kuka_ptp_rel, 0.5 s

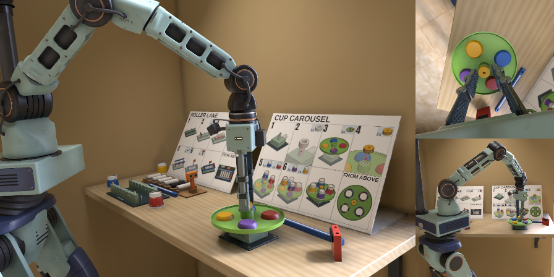R joints 30 52 35 85 -33 54 -151, 591 -74 900, -1 0 -100, 24 97 0, 37. Torso joints 392. Base. Camera 576 -923 1171, -8 99 -14, 100 7 -7

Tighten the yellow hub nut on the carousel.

PTP_REL {A1 0.35, A2 0.16, A3 0.53, A4 0.06, A5 -0.52, A6 0.12, A7 -2.61}
GRIP(0.0)
